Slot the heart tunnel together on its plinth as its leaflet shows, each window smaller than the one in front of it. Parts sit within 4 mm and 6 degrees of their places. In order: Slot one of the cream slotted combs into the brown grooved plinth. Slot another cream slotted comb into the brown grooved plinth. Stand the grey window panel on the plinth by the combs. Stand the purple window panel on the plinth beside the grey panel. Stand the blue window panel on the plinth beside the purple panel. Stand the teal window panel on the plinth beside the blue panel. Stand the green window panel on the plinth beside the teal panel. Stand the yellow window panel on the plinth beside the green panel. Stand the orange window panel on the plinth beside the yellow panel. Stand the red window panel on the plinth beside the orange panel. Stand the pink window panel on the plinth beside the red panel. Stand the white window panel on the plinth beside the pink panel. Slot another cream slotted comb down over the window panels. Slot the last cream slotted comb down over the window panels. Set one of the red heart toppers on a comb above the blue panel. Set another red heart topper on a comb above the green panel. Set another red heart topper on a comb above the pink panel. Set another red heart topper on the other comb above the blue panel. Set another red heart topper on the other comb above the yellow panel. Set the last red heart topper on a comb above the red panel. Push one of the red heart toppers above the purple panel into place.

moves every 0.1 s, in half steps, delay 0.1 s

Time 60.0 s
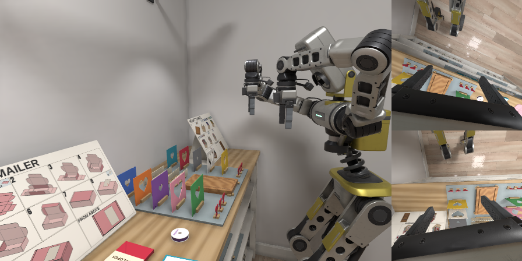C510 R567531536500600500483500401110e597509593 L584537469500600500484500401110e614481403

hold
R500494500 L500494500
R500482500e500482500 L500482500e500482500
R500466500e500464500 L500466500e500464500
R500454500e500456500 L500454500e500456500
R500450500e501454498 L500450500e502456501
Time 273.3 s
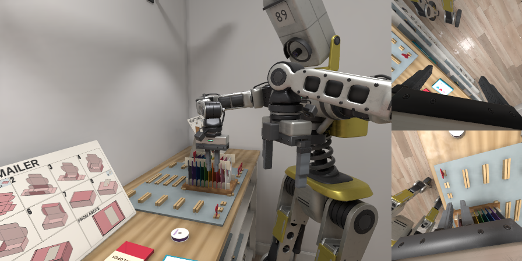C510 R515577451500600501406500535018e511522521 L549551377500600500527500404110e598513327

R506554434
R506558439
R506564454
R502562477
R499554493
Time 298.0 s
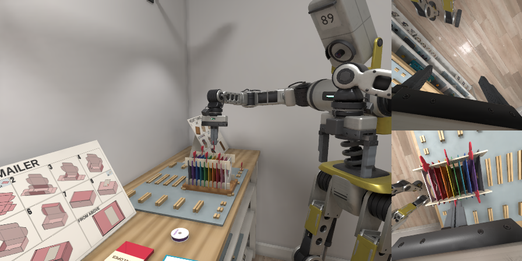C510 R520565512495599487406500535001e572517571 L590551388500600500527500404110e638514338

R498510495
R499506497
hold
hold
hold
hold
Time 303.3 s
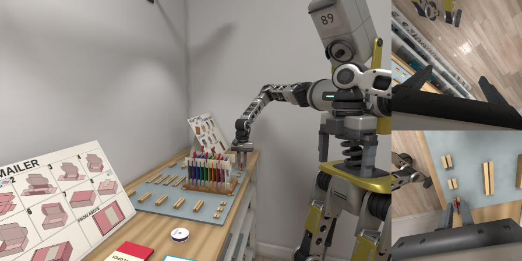C510 R559603549500600500406500535018e604509590 L590551388500600500527500404110e638514338

hold
R498500499500500500482
hold
hold
R499500502
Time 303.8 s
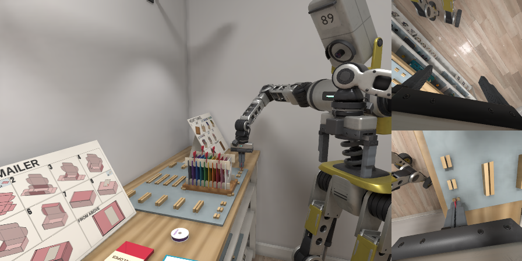C510 R559603549500600500406500535001e604509590 L590551388500600500527500404110e638514338

hold
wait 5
R500494500
R500488500
R498480499
R498472499
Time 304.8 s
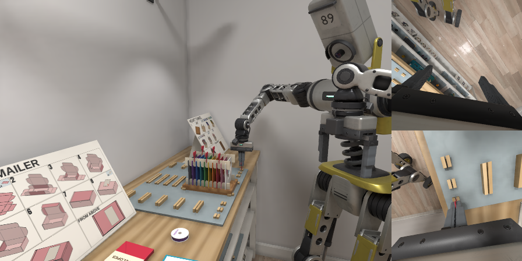C510 R559600549500600500406500535001e605508590 L590551388500600500527500404110e638514338

R498460495
R494448489
R486444474
R478448461
R472450452
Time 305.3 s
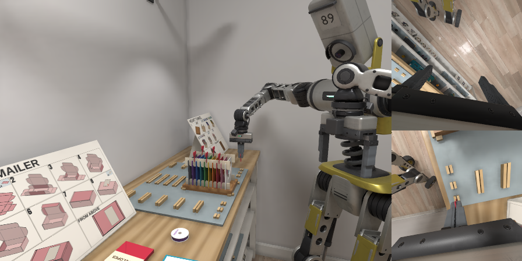C510 R556587544500600500406500535001e605507590 L590551388500600500527500404110e638514338

R470450451
R468452450
R467452452
R468452450
R468452450
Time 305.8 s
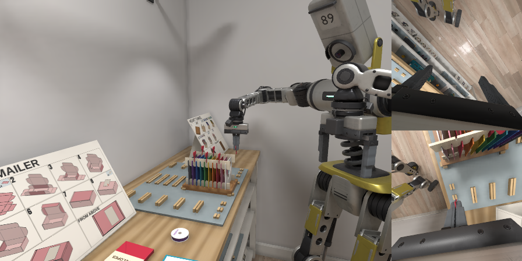C510 R547573530500600500406500535001e593513586 L590551388500600500527500404110e638514338

R469452448
R469456448
R463470446
R458486443
R462498448
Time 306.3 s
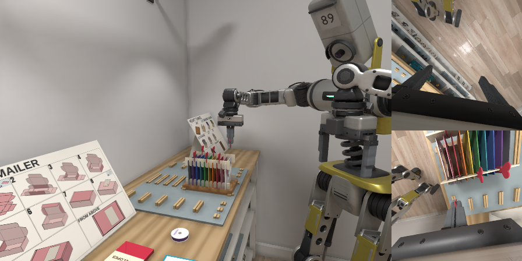C510 R537563515500600500406500535001e576518575 L590551388500600500527500404110e638514338

R469506457e460488466
R479512473
R488516483
R496516489
R498508495
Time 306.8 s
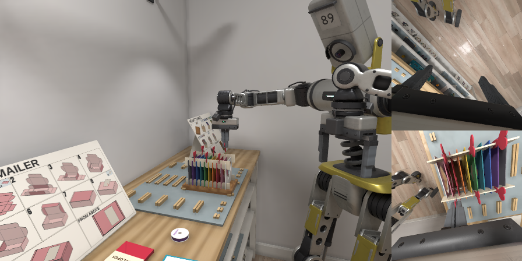C510 R533566507500600500406500535001e570517569 L590551388500600500527500404110e638514338

R501504498
hold
hold
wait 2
R497502501499500502500
R497504501
